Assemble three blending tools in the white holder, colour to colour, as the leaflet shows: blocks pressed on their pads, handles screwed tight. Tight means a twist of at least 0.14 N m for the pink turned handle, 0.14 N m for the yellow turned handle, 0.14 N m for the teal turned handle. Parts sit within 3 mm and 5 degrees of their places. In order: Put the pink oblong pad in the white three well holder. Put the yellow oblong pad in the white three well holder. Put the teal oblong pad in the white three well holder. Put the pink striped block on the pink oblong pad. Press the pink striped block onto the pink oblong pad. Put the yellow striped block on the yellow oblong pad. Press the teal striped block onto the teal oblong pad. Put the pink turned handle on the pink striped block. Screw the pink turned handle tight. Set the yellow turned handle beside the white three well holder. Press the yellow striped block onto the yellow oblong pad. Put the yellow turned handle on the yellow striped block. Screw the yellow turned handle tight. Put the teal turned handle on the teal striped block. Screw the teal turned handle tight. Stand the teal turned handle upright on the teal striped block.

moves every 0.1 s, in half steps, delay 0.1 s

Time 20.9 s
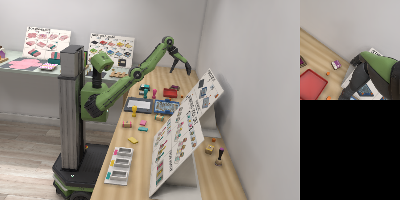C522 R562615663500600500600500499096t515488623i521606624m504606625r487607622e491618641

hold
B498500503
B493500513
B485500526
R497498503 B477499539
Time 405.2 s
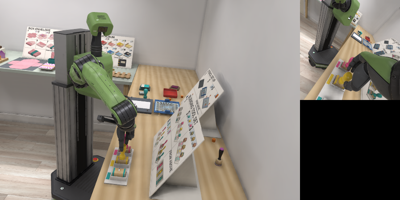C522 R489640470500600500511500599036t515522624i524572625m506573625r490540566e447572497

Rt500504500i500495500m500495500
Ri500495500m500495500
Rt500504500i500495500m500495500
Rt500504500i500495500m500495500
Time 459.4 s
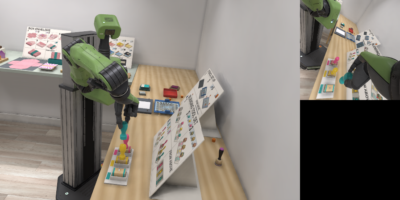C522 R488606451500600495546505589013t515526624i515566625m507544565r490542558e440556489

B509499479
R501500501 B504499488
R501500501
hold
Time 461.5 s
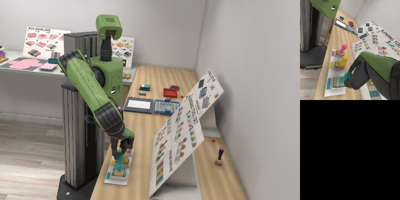C522 R487637450498600497551503586014t515526624i515566625m507545565r490542558e438564481

hold
hold
R501498501
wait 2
Rm500499501
hold
R501502499499494499500
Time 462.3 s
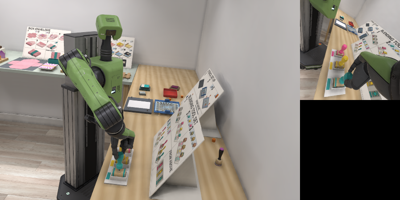C522 R488637450498600497551503586014t515526624i515566625m507544565r490542558e438564481

R501504499499490499500
R503506500
R501508501500498500500
R501508501
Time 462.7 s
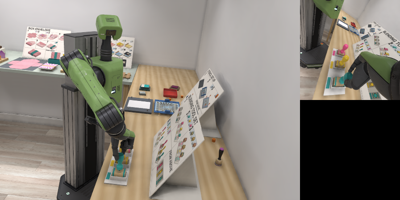C522 R488638450499600496547504588013t515526624i515566625m507544566r490542558e439564481

R500508500
R500508500500502500500
R500508500
R500508500500502500500
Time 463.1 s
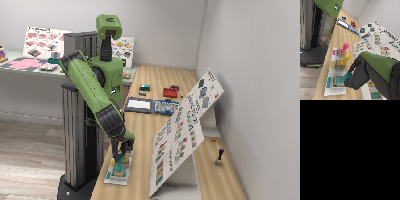C522 R488640450499600496547504588013t515526624i515566625m507544566r490542558e439565481

R500506500499502499500
R500500500500500500500t500507498i500493498
Ri501493498m500501499
Rr500500499
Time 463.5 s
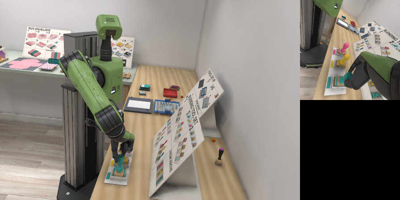C522 R488640450499600496548504588013t515527624i515566625m507544566r490542558e439565481

hold
Rm500500499
hold
Rt501512497i501488497m500500501
Rt500502499i500498499m500500502r500500502
Rt500495500i500505500m500500503
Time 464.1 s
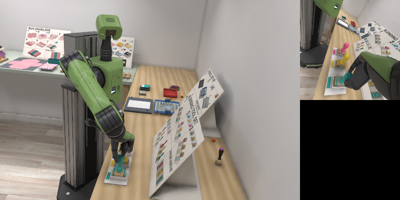C522 R488640450499600496548504588013t515527624i516565625m507545564r490542557e439565481

Rt497495500i504505500m500500503r500499503
Rt490498500i509502500m500500503
Rt485504500i514496500r500499502
Rt484508500i514492500m500500502r500500502
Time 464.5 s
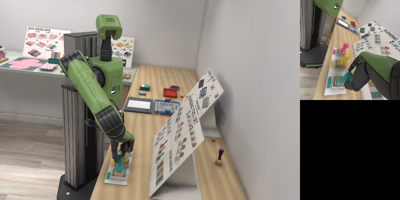C522 R488640450499600496548504588020t512522624i519570625m507544568r490541560e439565481

Rt492509500i509491500
Rt501511500i500490499
Rt509512499i494488497m500500501r500500501
Rt510512499i492488497
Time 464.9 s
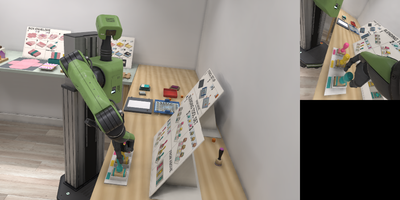C522 R488640450499600496548504588003t499533624i532559625m507544570r490541562e439565481

Rt511507499i494492497m500500501r500500501
Ri494492497
Rt512506499i493492497
Rt512507498i492492496m500500501
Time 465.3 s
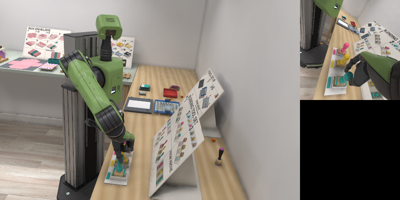C522 R488640450499600496548504588005t502532624i529559625m507544571r490541563e439565481

Rt513508497i492492496
Rt513510497i493491496
Rt512512496i494490496r500500501
Rt511514496
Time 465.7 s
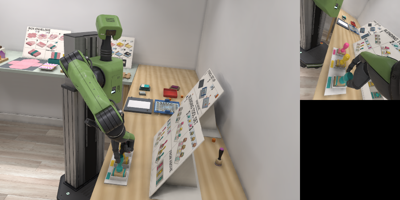C522 R488640450499600496548504588012t509527624i521563625m507544572r490541563e439565481

Ri498489497
Rt503499499i498503500
Rt501496500i498506500
Rt499496500i500505500
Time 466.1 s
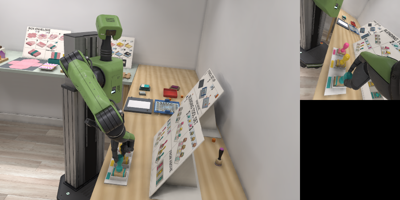C522 R488640450499600496548504588014t517526624i516565625m507544572r490541564e439565481

Rt493498500i506503500
Rt485502500i513498500
Rt482507500i516493500
Rt487509500i512491500
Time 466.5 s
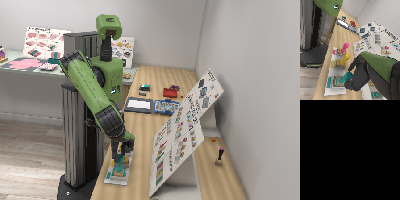C522 R488640450499600496548504588019t510523624i521569625m507544572r490541564e439565481

Rt497510500i504490499
Rt506512499i496489497
Rt510513498i492487496
Rt511507499i494491497
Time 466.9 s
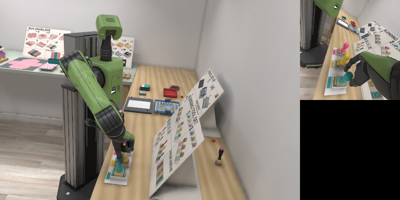C522 R488640450499600496548504588002t500534624i531558625m507544572r490541564e439565481

Ri494492497
Rt511506499i493492497
Rt512507498
Rt513508497i493492496
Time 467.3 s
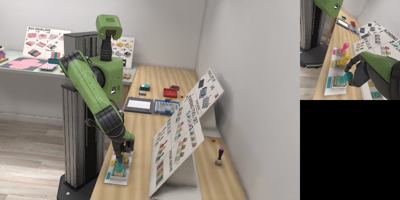C522 R488640450499600496548504588005t502532624i528559625m507544572r490541564e439565481

Rt514510497i493492496
Rt513511497i493491496
Rt511512497i493490497
Rt509513496
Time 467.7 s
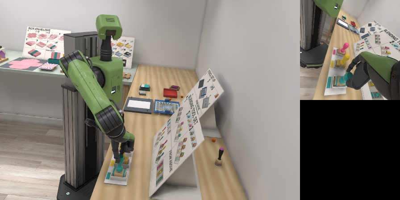C522 R488640450499600496548504588012t510527624i521564625m507544572r490541564e439565481

Rt504499499i497502500
Rt502496500i499504500
Rt500495500i499505500
Rt495497500i503503500
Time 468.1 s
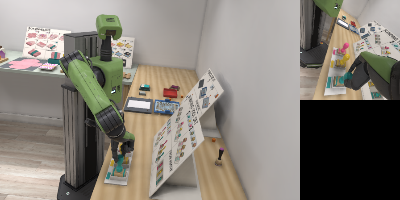C522 R488640450499600496548504588016t517525624i515568625m507544572r490541564e439565481

Rt488500500i510500500
Rt483505500i516495500
Rt484508500i515492500
Rt493510500i508491499
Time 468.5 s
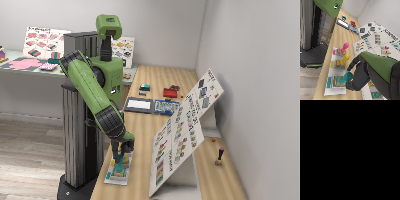C522 R488640450499600496548504588018t506524624i524568626m507544572r490541564e439565481

Rt503511499i499489498
Rt509513499i493487497
Rt511508499i493490497
Rt510506500
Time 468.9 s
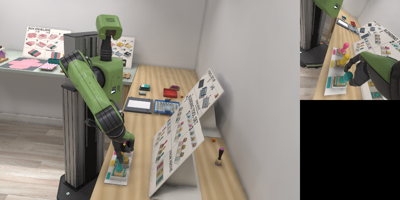C522 R488640450499600496548504588002t500534624i531558625m507544572r490541564e439565481

Rt511506499i494492497
Rt511507498i493493496
Rt512508497i492493496
Rt513509497i492492496
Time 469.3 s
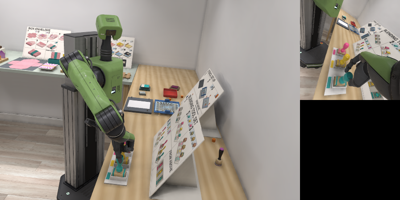C522 R488640450499600496548504588006t503531624i528560625m507544572r490541564e439565481

Rt513510497i493491497
Rt512512497i494490497
Rt511514497
Rt505500500i496501500
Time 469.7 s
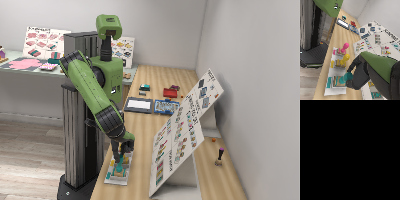C522 R488640450499600496548504588013t511526624i518564625m507544572r490541564e439565481

Rt503498500i498503500
Rt502496499i499505499
Rt499497499i501504499
Rt492499500i508502500
